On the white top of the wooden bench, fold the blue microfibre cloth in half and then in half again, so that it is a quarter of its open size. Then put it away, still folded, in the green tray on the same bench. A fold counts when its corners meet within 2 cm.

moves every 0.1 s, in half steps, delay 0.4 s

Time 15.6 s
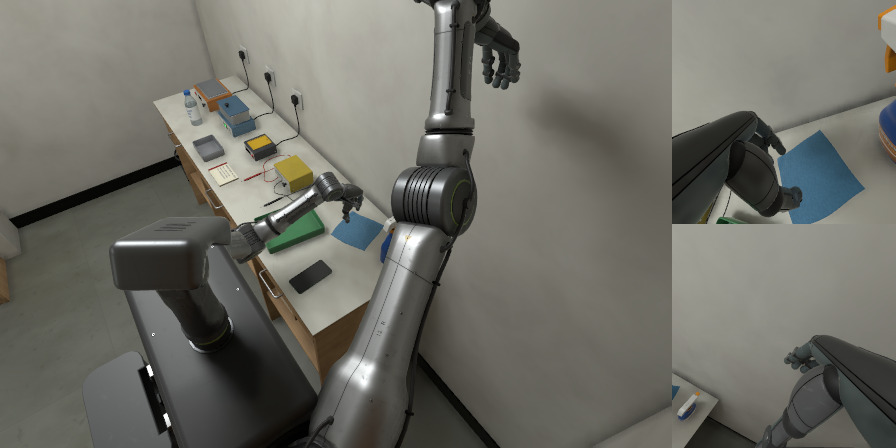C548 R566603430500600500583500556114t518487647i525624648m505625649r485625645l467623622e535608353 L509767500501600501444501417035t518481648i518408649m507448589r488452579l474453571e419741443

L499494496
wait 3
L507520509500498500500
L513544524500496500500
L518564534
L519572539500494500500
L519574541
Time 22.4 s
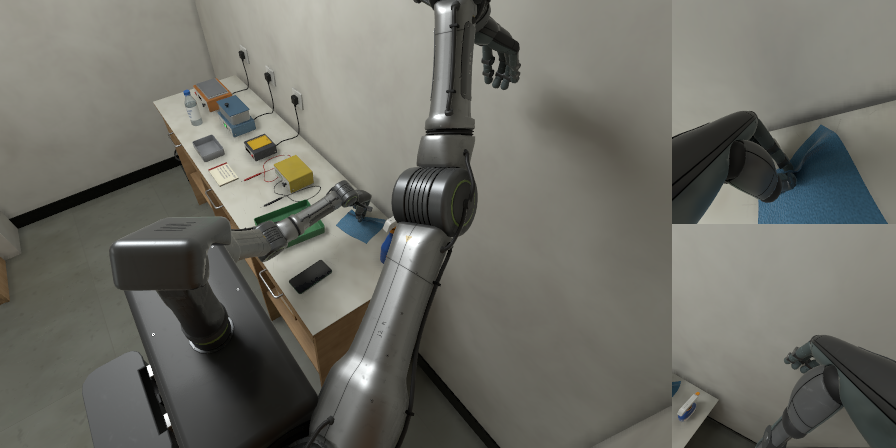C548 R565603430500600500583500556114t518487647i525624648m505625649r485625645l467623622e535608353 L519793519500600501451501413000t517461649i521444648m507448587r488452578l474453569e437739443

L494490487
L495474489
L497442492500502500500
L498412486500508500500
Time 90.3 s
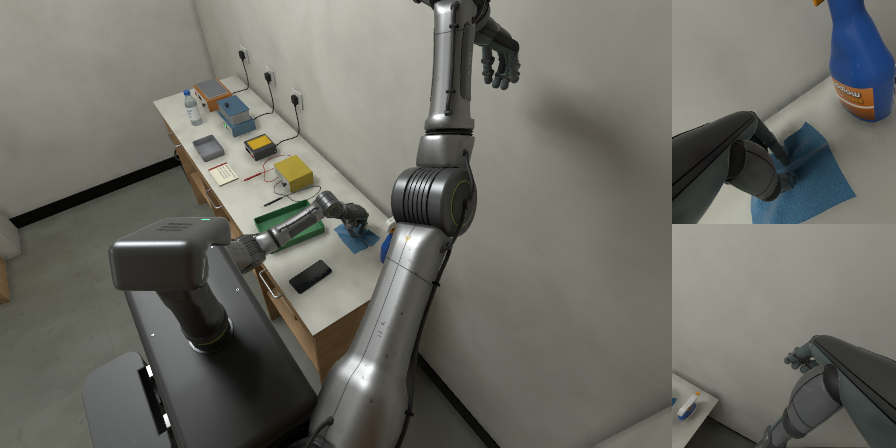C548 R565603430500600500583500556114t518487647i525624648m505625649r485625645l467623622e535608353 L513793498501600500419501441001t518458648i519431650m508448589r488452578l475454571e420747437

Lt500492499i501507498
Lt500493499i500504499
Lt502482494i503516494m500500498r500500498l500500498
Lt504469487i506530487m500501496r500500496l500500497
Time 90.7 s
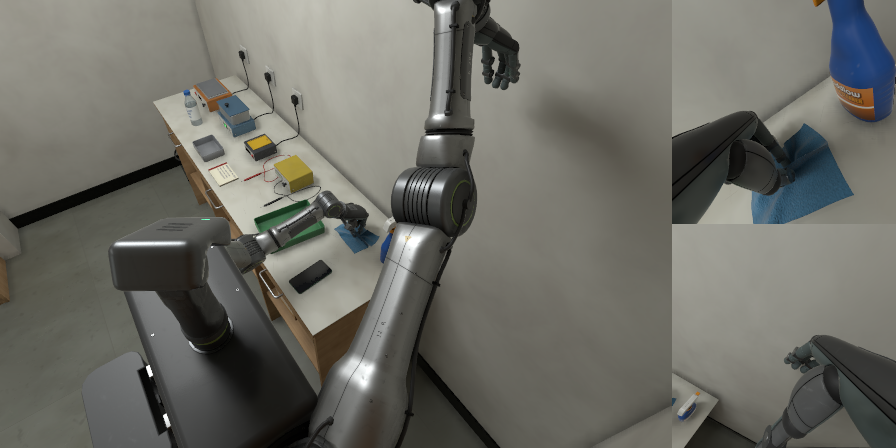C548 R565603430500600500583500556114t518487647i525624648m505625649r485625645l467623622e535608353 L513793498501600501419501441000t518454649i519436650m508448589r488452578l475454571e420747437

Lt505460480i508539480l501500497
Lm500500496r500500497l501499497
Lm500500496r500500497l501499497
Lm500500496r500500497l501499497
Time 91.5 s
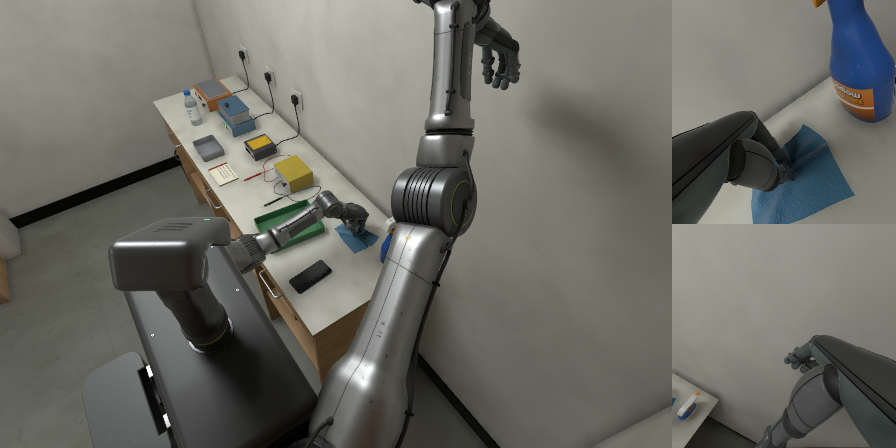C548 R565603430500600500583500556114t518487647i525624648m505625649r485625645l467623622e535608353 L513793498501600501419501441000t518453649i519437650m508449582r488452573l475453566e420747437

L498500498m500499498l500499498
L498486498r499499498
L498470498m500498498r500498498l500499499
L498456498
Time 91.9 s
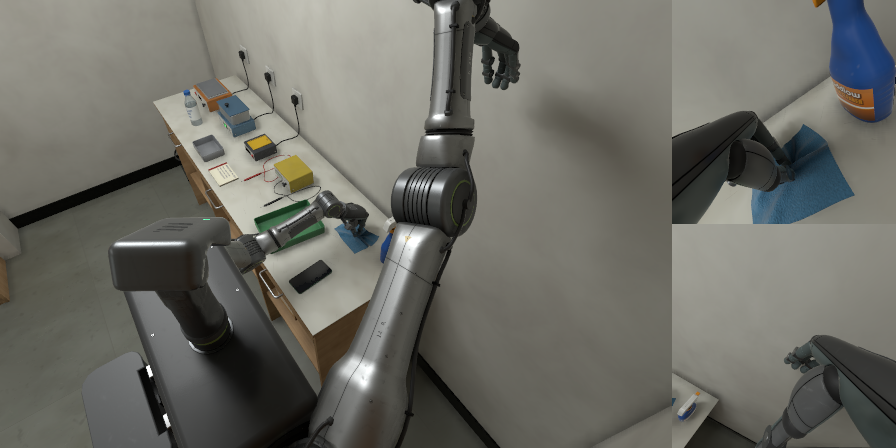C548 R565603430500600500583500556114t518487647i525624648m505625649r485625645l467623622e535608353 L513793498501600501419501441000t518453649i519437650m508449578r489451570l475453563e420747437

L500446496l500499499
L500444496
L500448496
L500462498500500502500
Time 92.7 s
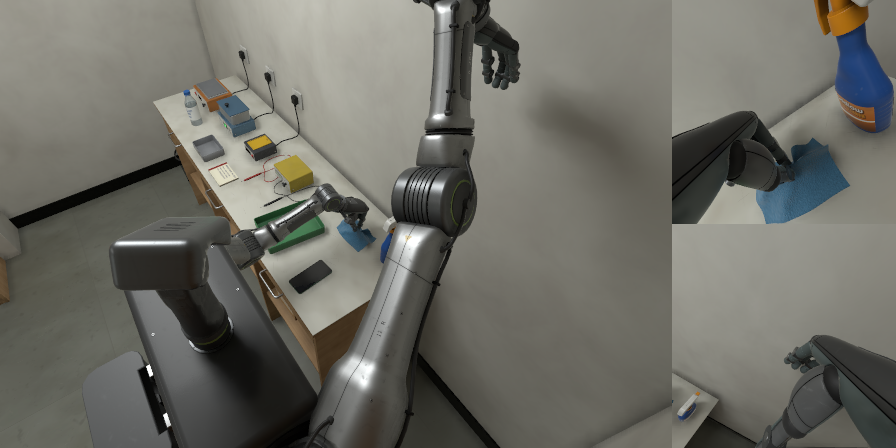C548 R565603430500600500583500556114t518487647i525624648m505625649r485625645l467623622e535608353 L513783497501600501419501441000t518453649i519437650m508447575r488449566l474450560e419744440

hold
hold
L484492486
L471486476
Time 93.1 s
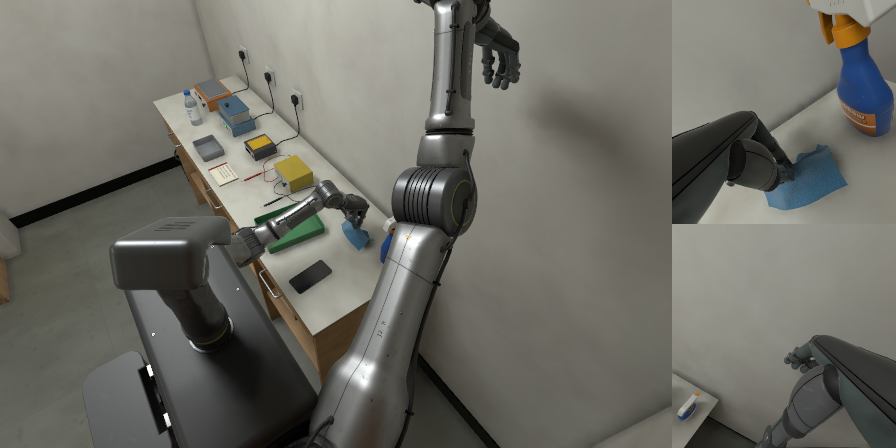C548 R565603430500600500583500556114t518487647i525624648m505625649r485625645l467623622e535608353 L513781498500600500419500441000t518453649i519437650m508447575r488449566l474450560e419743441

L456484466502500496500
L452484464503500494500
L446492461507500491500
L450498463508500487500
L463502471
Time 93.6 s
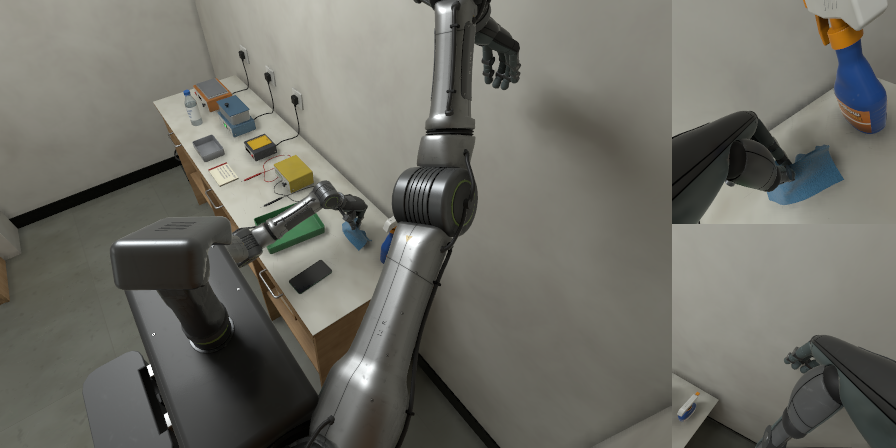C548 R566603430500600500583500556114t518487647i525624648m505625649r485625645l467623622e535608353 L510779495500600501419501441000t518453649i519437650m508447575r488449566l474450560e415744440

hold
hold
hold
hold
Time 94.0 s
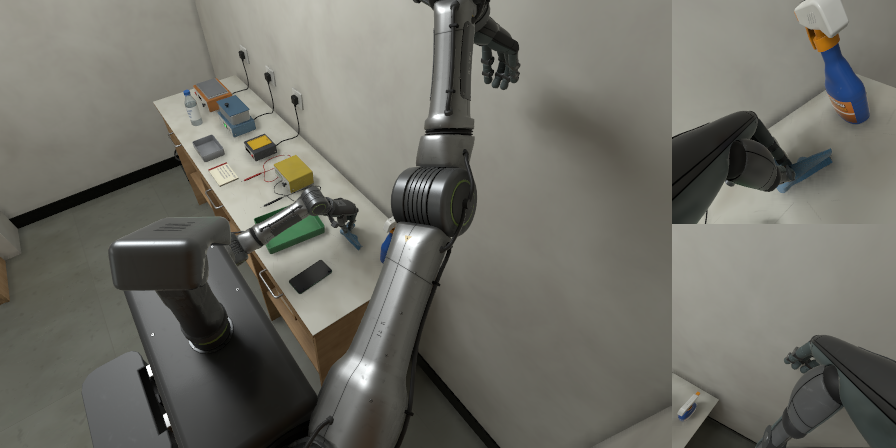C548 R565603430500600500583500556114t518487647i525624648m505625649r485625645l467623622e535608353 L502779490506600505420508441000t518453649i519437650m508447575r488449566l474450560e403746436

hold
hold
hold
hold
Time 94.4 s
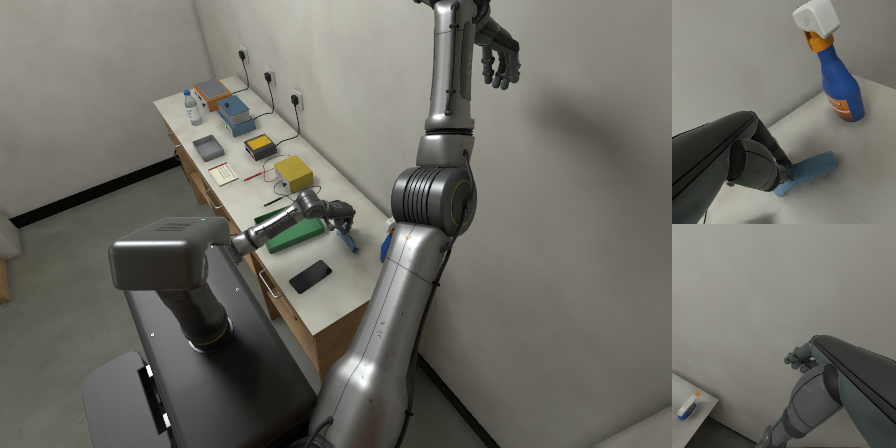C548 R566603430500600500583500556114t518487647i525624648m505625649r485625645l467623622e535608353 L502779489507600505420509441000t518453649i519437650m508447575r488449566l474450560e401746436

L498498498502500500500
L491504491504500497500
L478514481507500491500
L465524471510500487500
L458532468510500485500
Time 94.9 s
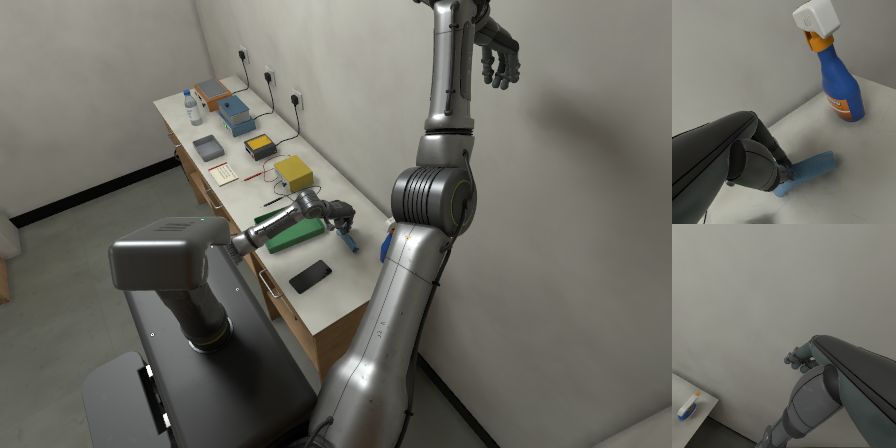C548 R565603430500600500583500556114t518487647i525624648m505625649r485625645l467623622e535608353 L502779489507600505420508441000t518453649i519437650m508447575r488449566l474450560e401746436

L456534466510500487500
L458534466
L460536469502500498500
L461536471495502505500
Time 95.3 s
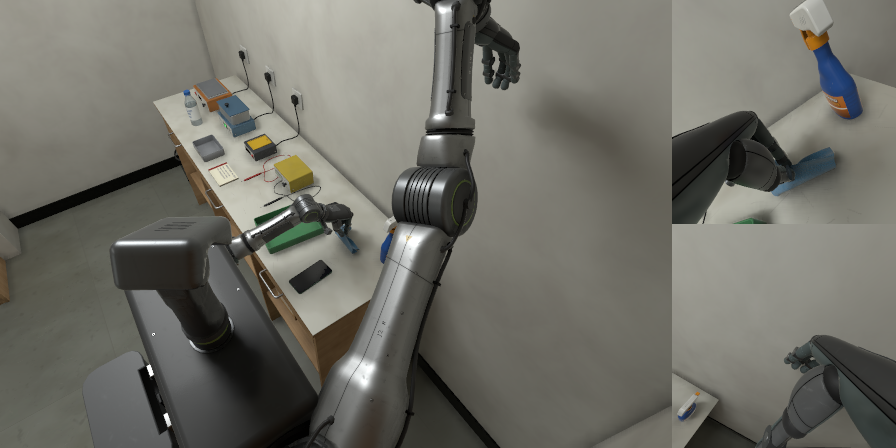C548 R566603430500600500583501556114t518487647i525624648m505625649r485625645l467623622e535608353 L499782487511599509420514441000t518453649i519437650m508447575r488449566l474450560e394749430

L469530476493502509500
L480518483
hold
hold
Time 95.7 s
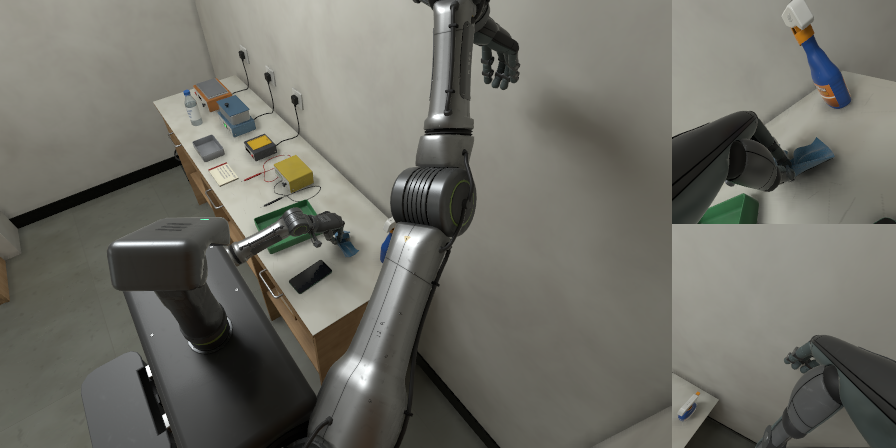C548 R565603430500600500583500556114t518487647i525624648m505625649r485625645l467623622e535608353 L492788482515598512421519442000t518453649i519437650m508447575r488449566l474450560e386751423

hold
hold
L511490493502494498500
L522482489502490496500
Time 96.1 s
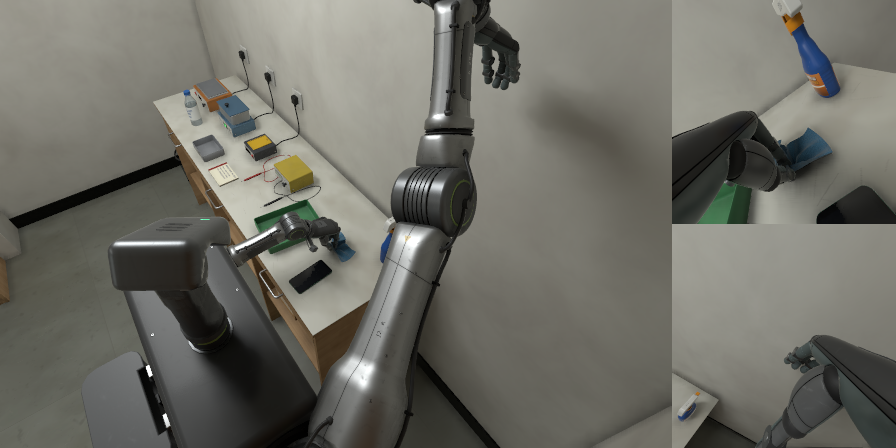C548 R565603430500600500583500556114t518487647i525624648m505625649r485625645l467623622e535608353 L489791480512599509420514442000t518453649i519437650m508447575r488449566l474450560e385751422

L530474484502488496500
L534472482504486497500
L536472482504488499500
L538474485502488498500
L540474487500488500500
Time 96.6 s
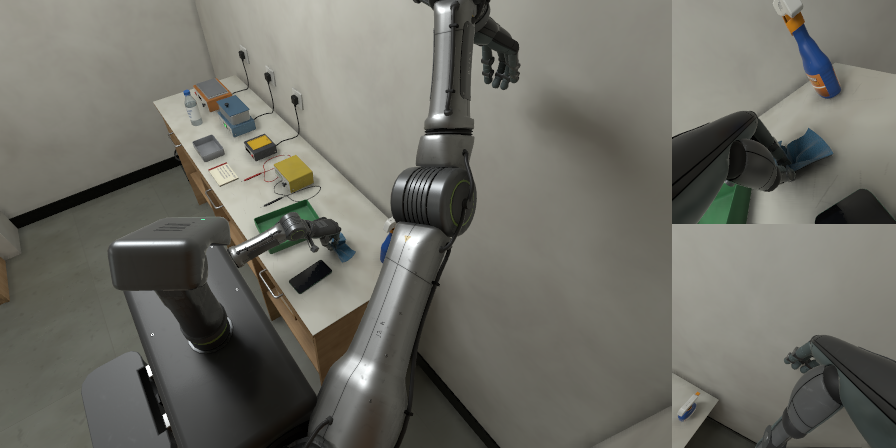C548 R565603430500600500583500556114t518487647i525624648m505625649r485625645l467623622e535608353 L491790479512599509422516440000t518453649i519437650m508447575r488449566l474450560e388753421

L538476487500488500500
L528482489
hold
hold
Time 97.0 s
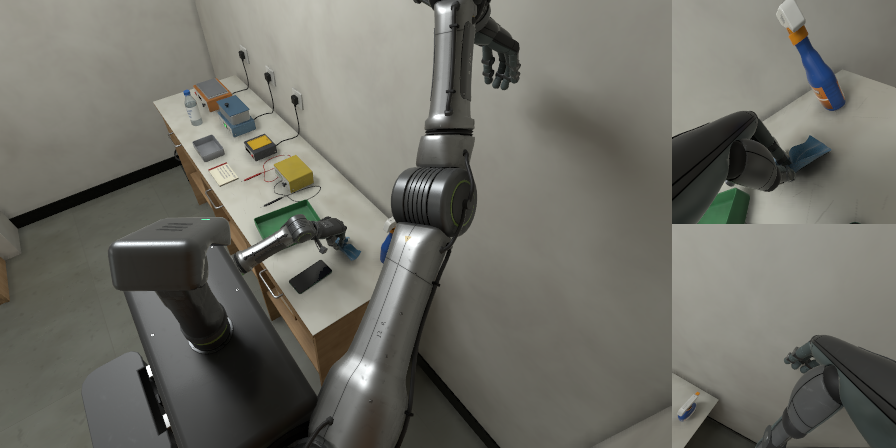C548 R566603430500600500583500556114t518487647i525624648m505625649r485625645l467623622e535608353 L497786477513598512426517435000t518453649i519437650m508447575r488449566l474450560e395756418

hold
hold
hold
hold
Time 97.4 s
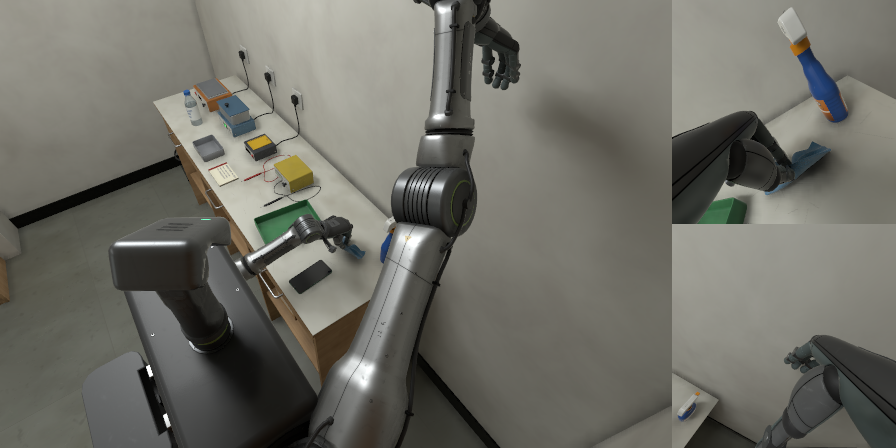C548 R566603430500600500583500556114t518487647i525624648m505625649r485625645l467623622e535608353 L501783476512598512429517431000t518453649i519437650m508447575r488449566l474450560e400757417

L491504491509502489500
L482508484519502480500
L473516476526504473500
L469518474526506473500
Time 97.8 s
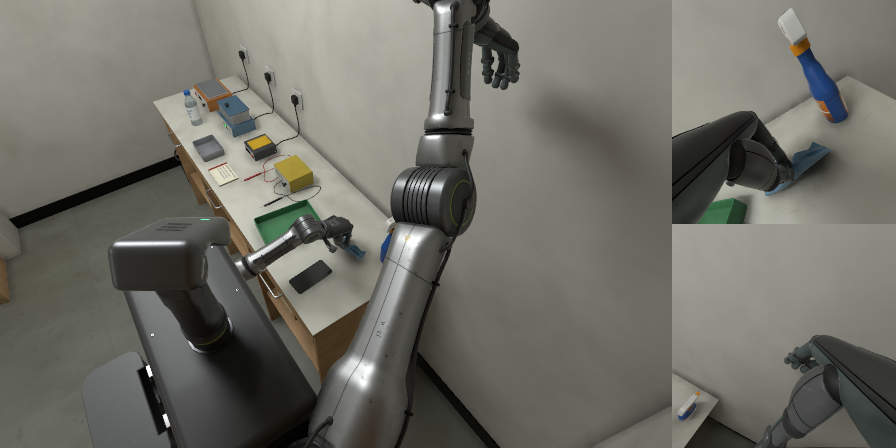C548 R565603430500600500583500556114t518487647i525624648m505625649r485625645l467623622e535608353 L501783476512598512429517431000t518453649i519437650m508447575r488449566l474450560e400757417

L469522474519508480500
L473526476509508491500
L476526481495508505500
L482522484486506514500
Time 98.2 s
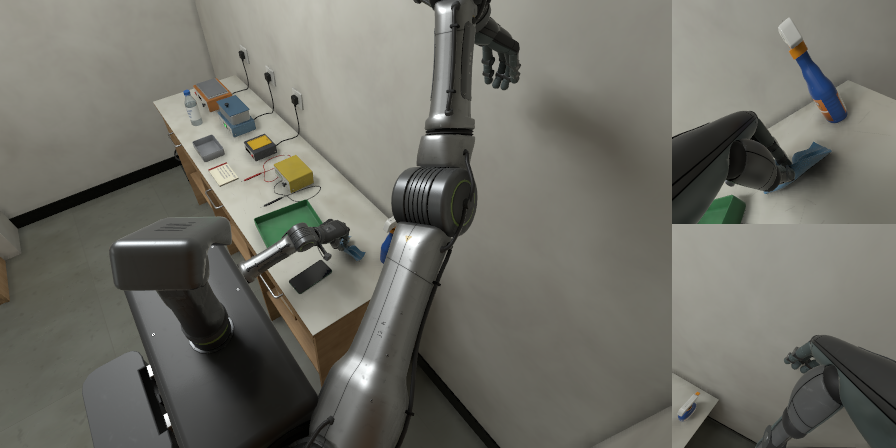C548 R565603430500600500583500556114t518487647i525624648m505625649r485625645l467623622e535608353 L498785474524595522431532435000t518453649i519437650m508447575r488449566l474450560e392759407

L485514490486504516500
hold
hold
hold
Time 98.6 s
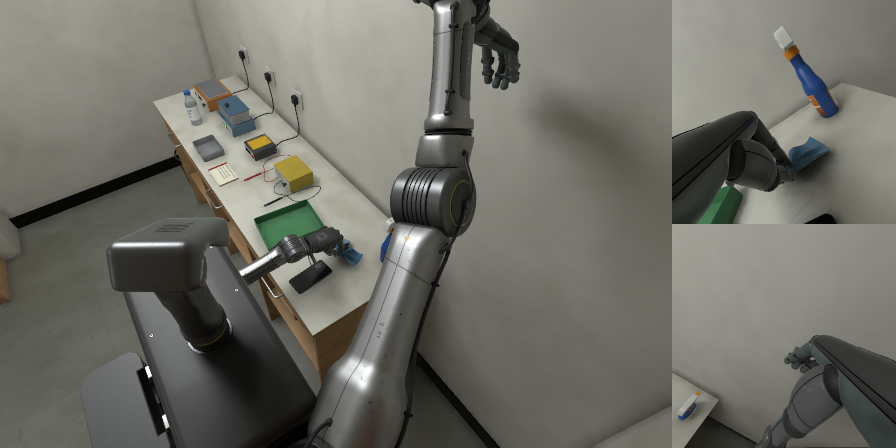C548 R565603430500600500583500556114t518487647i525624648m505625649r485625645l467623622e535608353 L495790471525594522429534439000t518453649i519437650m508447575r488449566l474450560e387759404

L500496496
hold
L502496498495500505500t504465483i507534483m500500501r500500501l500500501
L502496498488500513500t502485493i502513494m500501506r500503503l500500503
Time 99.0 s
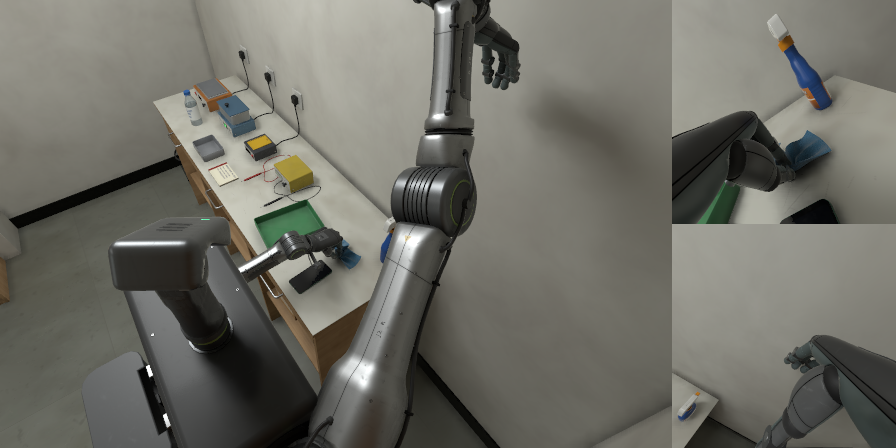C548 R565603430500600500583500556114t518487647i525624648m505625649r485625645l467623622e535608353 L493791470521596518427528438000t518453649i519437650m508447575r488449566l474450560e387759406

L502496498483500520500t501508498i499489500m500501510r500504507l501502508
L502494496483500522500t500516499i498482499m499499509r500502510l501503508
L500494496483500522500t500519500i498481499m499499505l501502506
L500492496486500518500t500512501i499489500m500500503l501501503
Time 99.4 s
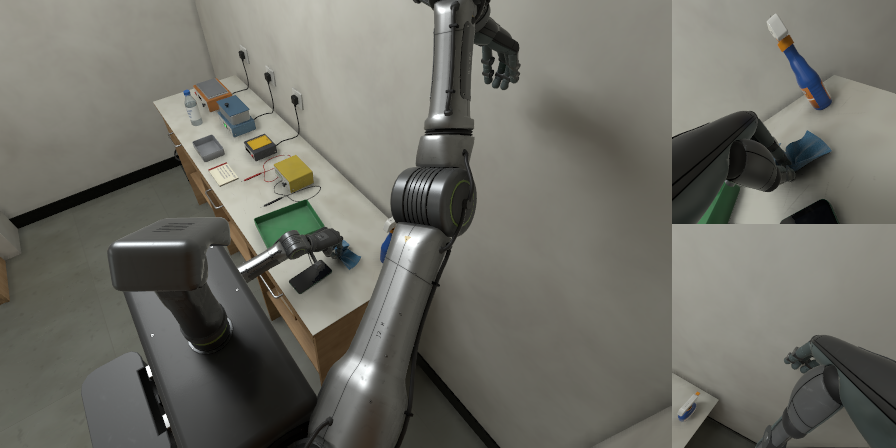C548 R565603430500600500583500556114t518487647i525624648m505625649r485625645l467623622e535608353 L493791470519597516426525437000t518453649i519437650m508447576r488450568l473450561e388759407

L500492496488500515500t500503500i500497500r500500502
L500490496491500511500l500500501
L500492498493500509500i500501500m500501502l500500501
L500492498493502509500
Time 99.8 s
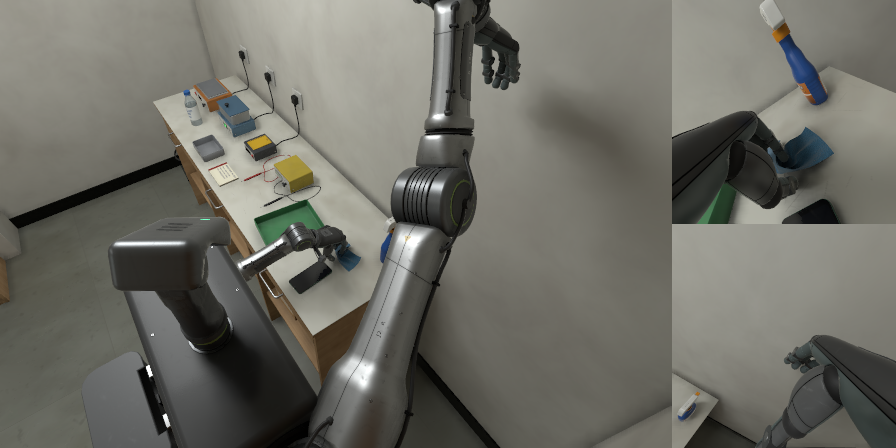C548 R566603430500600500583500556114t518487647i525624648m505625649r485625645l467623622e535608353 L493791469508599507424510436020t518470648i518419649m507447586r488452577l475453570e393757413

L500494498
hold
hold
hold
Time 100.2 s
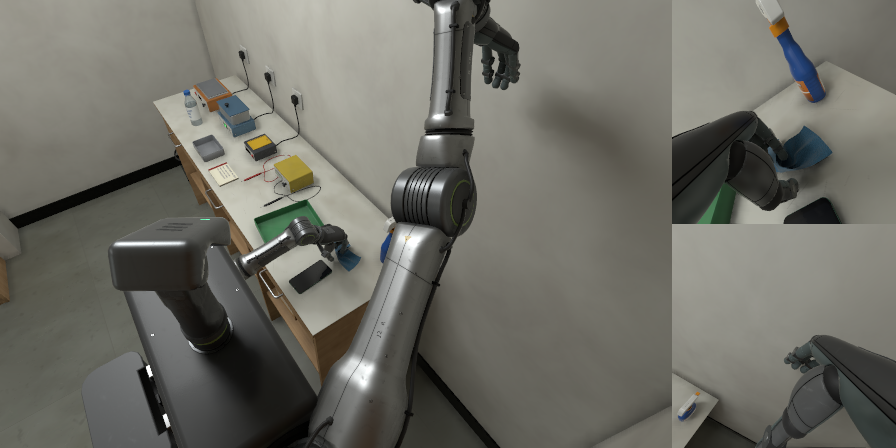C548 R565603430500600500583500556114t518487647i525624648m505625649r485625645l467623622e535608353 L493790469502600502424503436018t518469648i518419649m508448588r488452578l475453571e396757417

L504496499508500513500
L508496501517500524500
L507494505524500533500
L501494508526500534500
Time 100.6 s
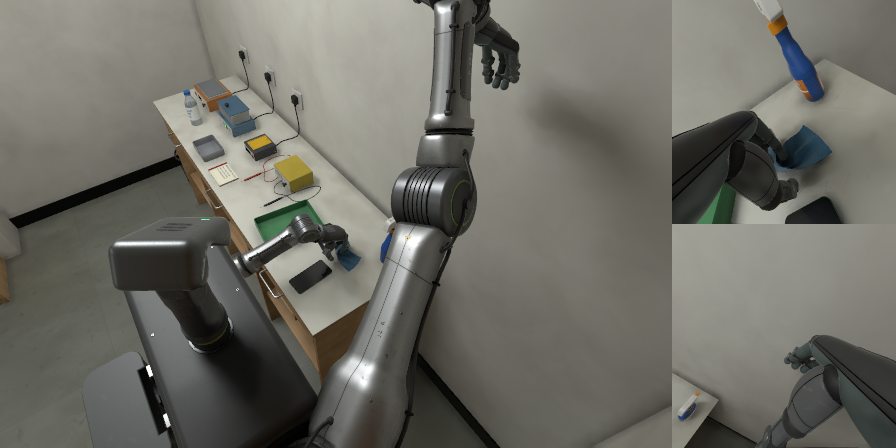C548 R565603430500600500583500556114t518487647i525624648m505625649r485625645l467623622e535608353 L493790469500600500423501436018t518469648i518419649m508448588r488452578l475453571e397756418

L490492513525500529500
L480494518519502523500
L473492519514502516500
L469492518
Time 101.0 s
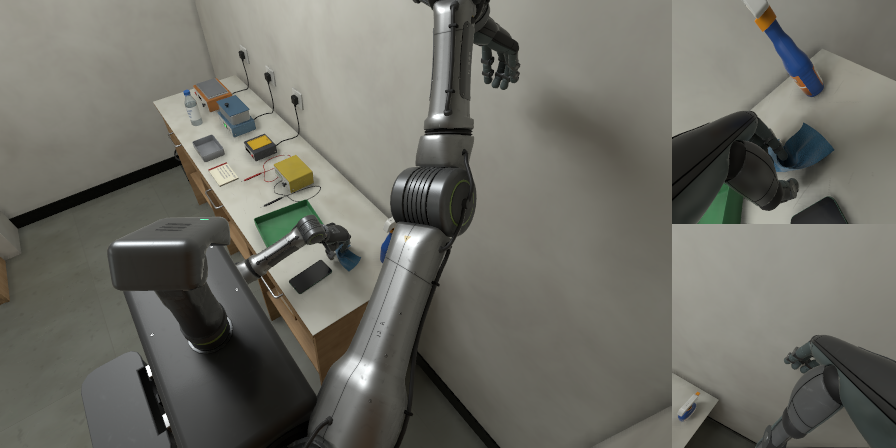C548 R566603430500600500583500556114t518487647i525624648m505625649r485625645l467623622e535608353 L493789471486599510423496436018t518469648i518419649m508448588r488452578l475453571e406759414

L468492516
L466492514502500502500
L466490512
L465488510498500500500
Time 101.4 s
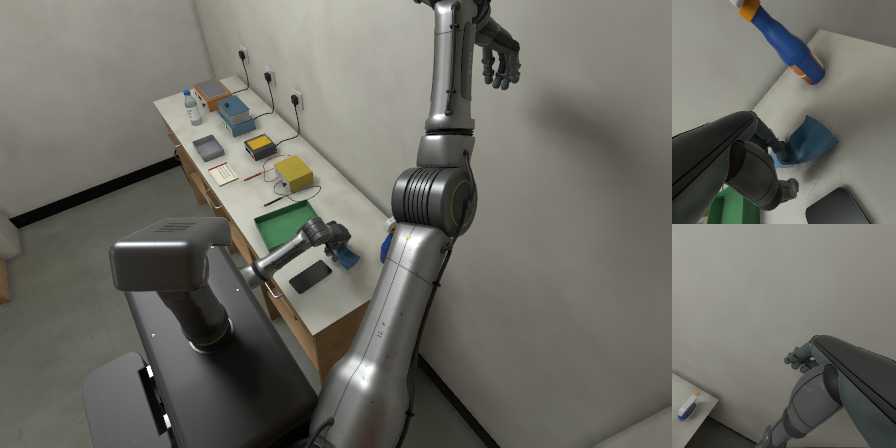C548 R565603430500600500583500556114t518487647i525624648m505625649r485625645l467623622e535608354 L489788474476595519423494436018t518469648i518419649m508448588r488452578l475453571e408760413

L465486508496500498500
L465486508497498496500
L473490505
L484492500498500498500
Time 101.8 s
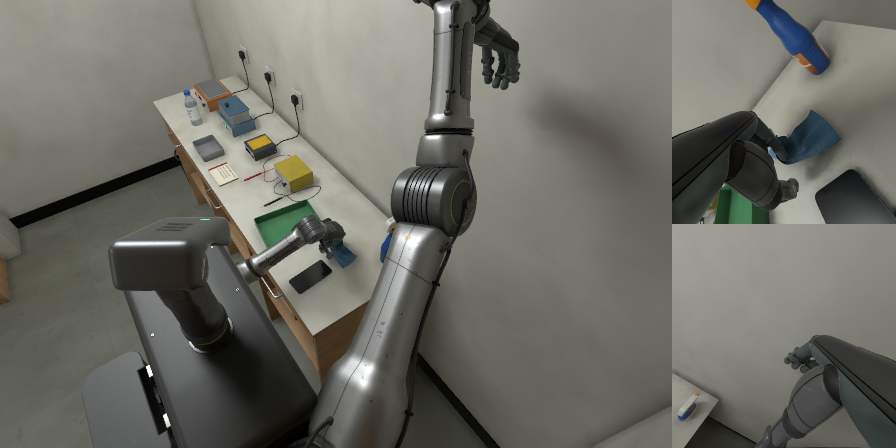C548 R565603430500600500583500556114t518487647i525624648m505625649r485625645l467623622e535608353 L484787476476595519423493436018t518469648i518419649m508448588r488452578l475453571e402758416

hold
hold
L500498498
hold
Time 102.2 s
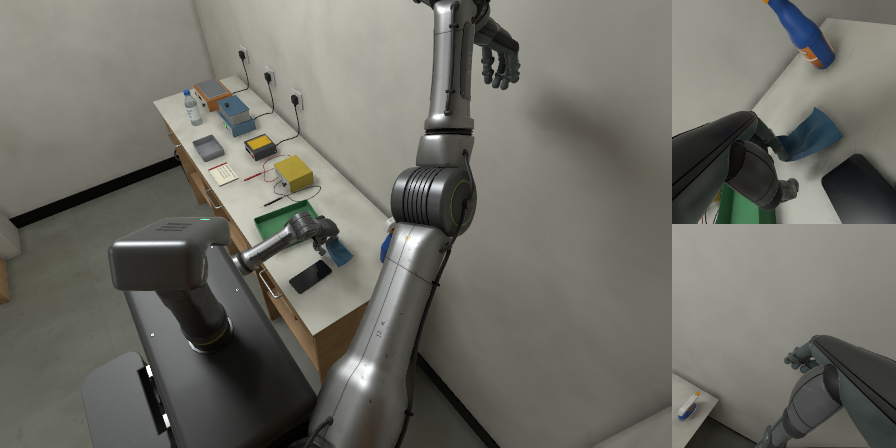C548 R565603430500600500583500556114t518487647i525624648m505625649r485625645l467623622e535608353 L480786478477596518424494436018t518469648i518419649m508448588r488452578l475453571e396755420

hold
L514494486
L530492473
L546492470
L553496476502500502500
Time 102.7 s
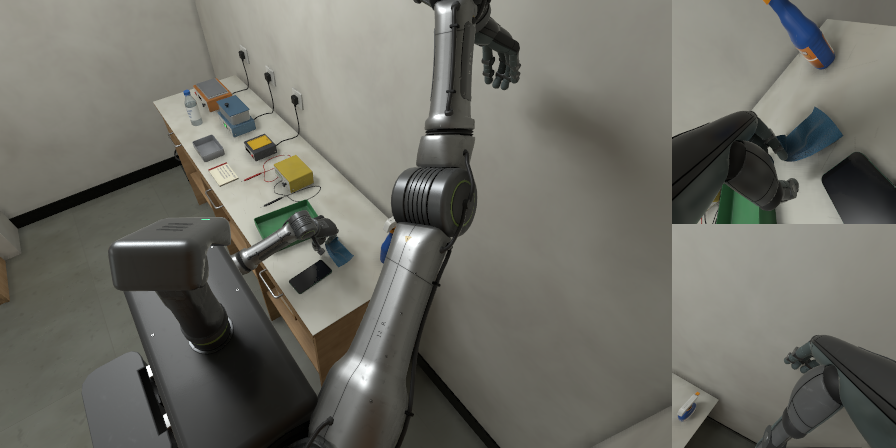C548 R566603430500600500583500556114t518487647i525624648m505625649r485625645l467623622e535608353 L480786478477596517423493436018t518469648i518419649m508448588r488452578l475453571e396755420

L558498491503500504500
L558500505505500505500
L550504522
L538506533
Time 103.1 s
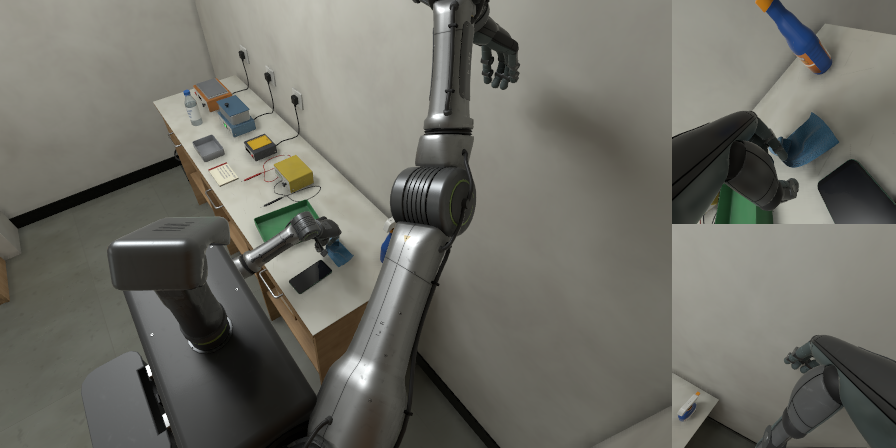C548 R565603430500600500583500556114t518487647i525624648m505625649r485625645l467623622e535608353 L484785475478596517423494436018t518469648i518419649m508448588r488452578l475453571e403758416

L510502532
L485496522
L468492514
L460490511
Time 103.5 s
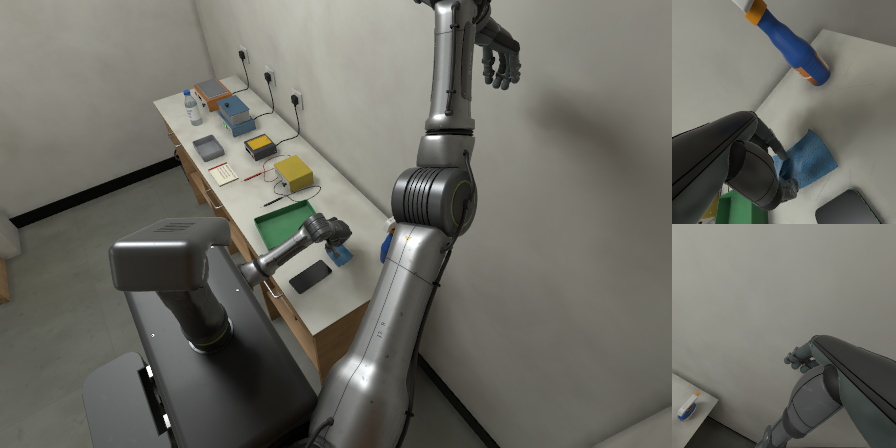C548 R566603430500600500583500556114t518487647i525624648m505625649r485625645l467623622e535608354 L493786476475595519424493436018t518469648i518419649m508448588r488452578l475453571e413759417

L457490509
L457492509
L456492511
L457496509
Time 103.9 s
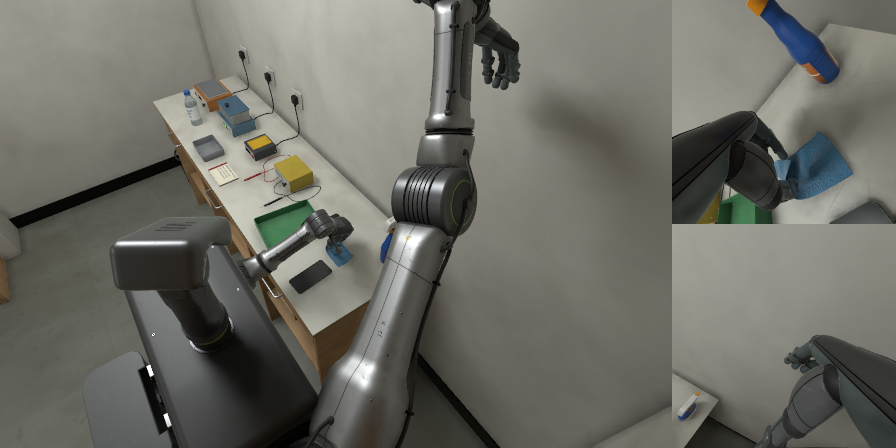C548 R565603430500600500583500556114t518487647i525624648m505625649r485625645l467623622e535608354 L491786480475595519424493436018t518469648i518419649m508448588r488452578l475453571e409757420

L455498508
L455500506
L455504508
L457506507
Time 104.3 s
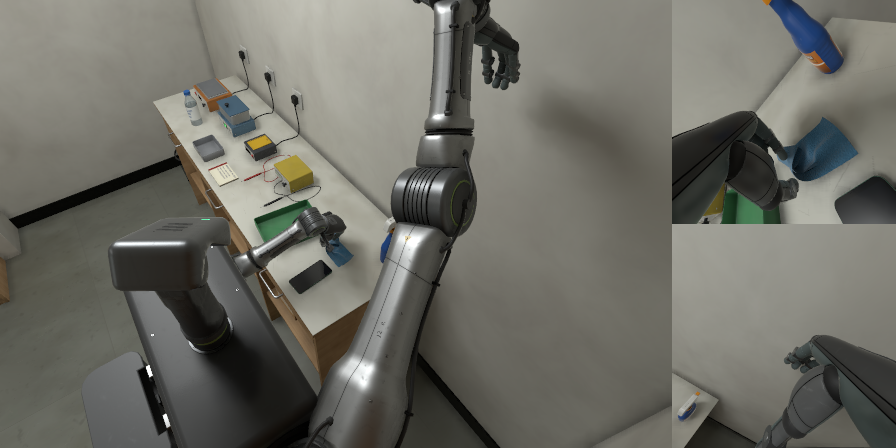C548 R565603430500600500583500556114t518487647i525624648m505625649r485625645l467623622e535608353 L484785482475595520424493436018t518469648i518419649m508448588r488452578l475453571e401754423

L459512507
L463516503
L474512501
hold
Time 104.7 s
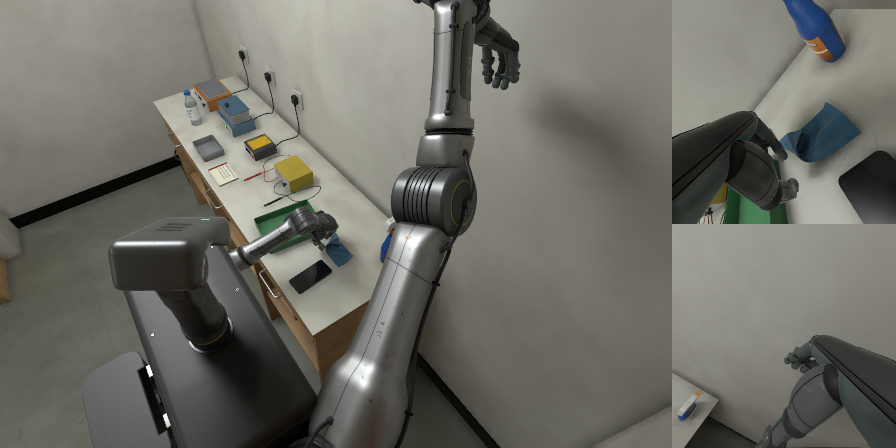C548 R565603430500600500583500556114t518487647i525624648m505625649r485625645l467623622e535608353 L478785484475595519423493436018t518469648i518419649m508448588r488452578l475453571e395753424

hold
L498498498
hold
hold
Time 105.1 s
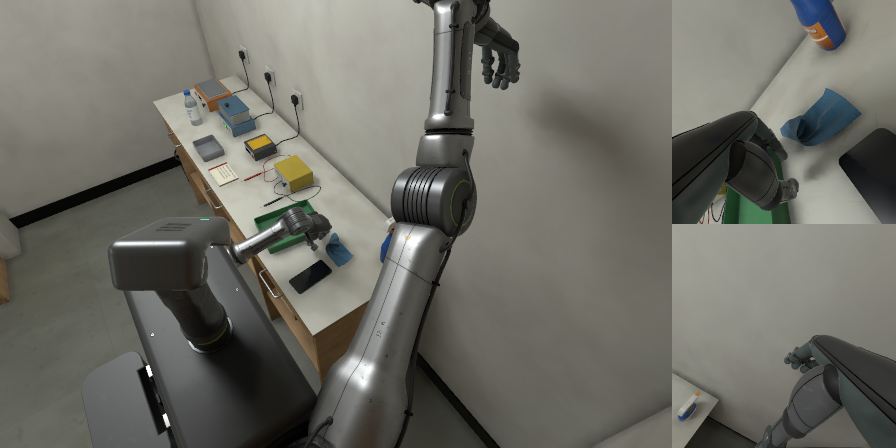C548 R565603430500600500583500556114t518487647i525624648m505625649r485625645l467623622e535608353 L472788485475595519424493436018t518469648i518419649m508448588r488452578l475453571e388751424

L511478491501500504500
L524460485501500508500
L545452479502500512500
L558460475502502514500
L570472475500502514500
